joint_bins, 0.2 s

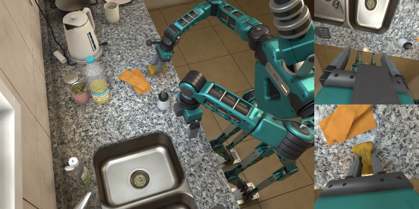R joints 69 79 -70 110 -104 73 32, 459 -387 926, 35 1 -94, 0 -100 -1, 32. L joints 122 17 -103 70 -60 98 -129, 497 80 1136, 0 0 -100, 0 -100 0, 94. Torso joints 171. Camera 728 509 1929, -16 -55 -82, -96 29 -1

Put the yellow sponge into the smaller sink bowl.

126 133 128 141 126 128 137 81 128 128 128 128 128 128 128 255 128
